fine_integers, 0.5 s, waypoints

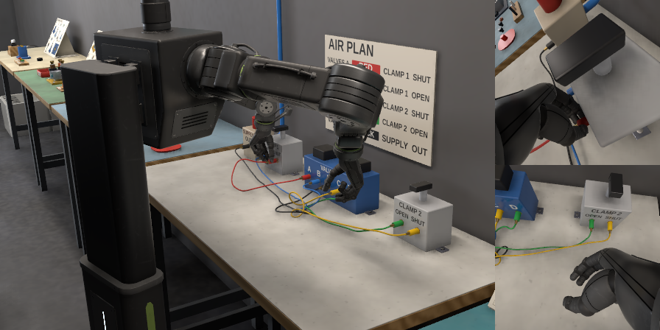R 313 -279 152, -27 61 -75, 62 -48 -62, 24, tips 13 21 105, 20 58 106, 6 58 105, -8 34 56, -18 33 50. L 594 231 52, 2 -38 -93, -13 -92 37, 7, tips 12 -31 103, 19 -52 106, 6 -51 105, -8 -36 47, -18 -35 43. Base. Camera -739 -1183 688, 62 71 -32, 74 -67 -5
31250,-27869,15160,-22263,-9362,200,2434,1261,2103,10454,1997,5787,10552,555,5806,10508,-801,3418,5564,-1807,3267,5017,59375,23097,5202,27506,-1692,576,747,1209,-3127,10345,1927,-5185,10560,568,-5082,10504,-810,-3632,4692,-1840,-3536,4283,0,0,0

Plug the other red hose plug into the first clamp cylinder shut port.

31307,-27887,15134,-22262,-9358,207,2448,1257,2112,10454,1956,5836,10570,572,5782,10541,-801,3420,5578,-1780,3290,4966,60539,22326,5305,27480,-1741,648,0,1601,-4580,9743,1827,-4285,10260,468,-4332,10154,-816,-3650,4681,-1817,-3540,4290,-10,-20,-6
